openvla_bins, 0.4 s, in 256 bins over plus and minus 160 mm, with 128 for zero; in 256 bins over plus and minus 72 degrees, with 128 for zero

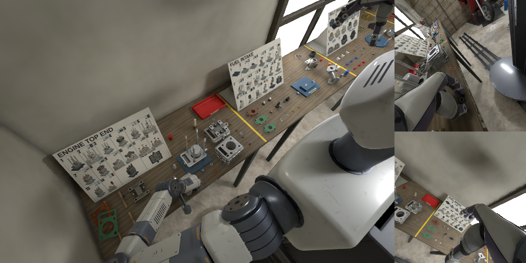R 468 -294 576, 0 54 84, -58 -69 44, 96, tips 15 -12 123, 21 106 124, 4 106 125, -13 107 122, -28 104 102. L -19 281 928, 1 54 84, -79 51 -32, 21, tips 15 -29 124, 23 -64 125, 7 -65 125, -9 -40 66, -21 -39 59. Base. Camera 950, 0 -54 -84

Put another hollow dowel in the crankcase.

128 128 128 128 128 128 255 128 128 128 128 128 128 128 128 128 128 128 128 128 128 128 128 129 129 128 128 128 31 128 124 128 128 132 128 128 132 128 128 128 128 128 128 128 128 128 128
